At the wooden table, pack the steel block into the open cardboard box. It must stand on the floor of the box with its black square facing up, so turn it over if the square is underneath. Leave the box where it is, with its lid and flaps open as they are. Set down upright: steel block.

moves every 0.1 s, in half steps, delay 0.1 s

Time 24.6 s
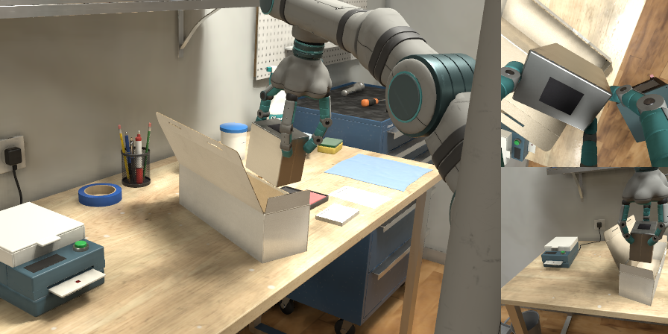C518 R519583554488598515561519423098t500403678i529527684m472528683e557534441

R478542526499506498500
R491526512
R495514503500500500500
hold
hold
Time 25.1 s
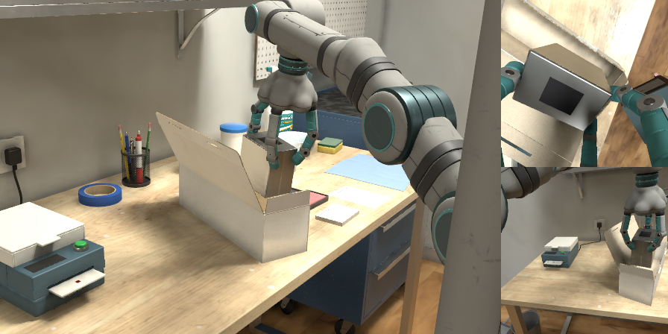C518 R515591559490599514557517420098t500403678i529527684m472528683e552546449

R500500500
R497524504500500500500
R495552507496500497500
R492576511494500497500
R492580514495500496500
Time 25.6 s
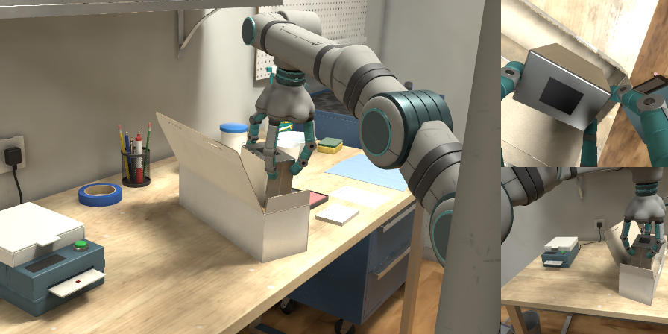C518 R514599560492599512558514420098t500403678i529527684m472528683e551548450

R492576514495500496500
R492568511495500496500
R495556507496500497500
R497546504497498499500
R498532501
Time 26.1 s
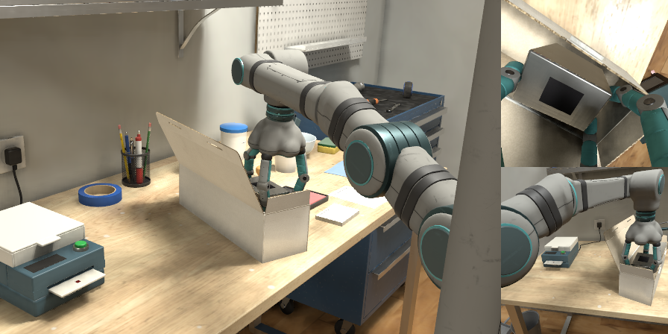C518 R512618562495600506558508419098t500403678i529527684m472528683e548561456

R500524500500500500500
hold
R500502500
hold
hold
Rt500497501i513491498m486491498
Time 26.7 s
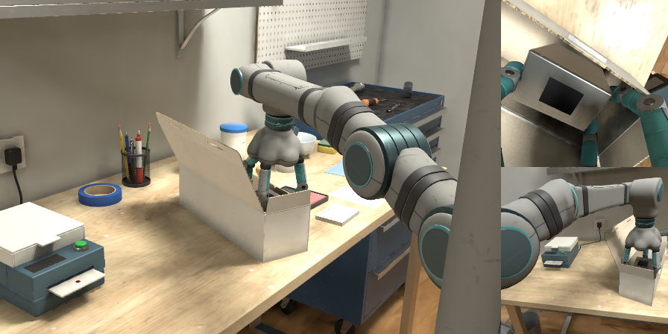C518 R512622562496600506559508419098t500403678i529527684m472528683e548562456

Rt500486496i515492498m485492498
Rt500481493i515492498m485492498
Rt500478489i515492498m485492498
Ri515492497m485492497
Rt500494498i515492497m485492497
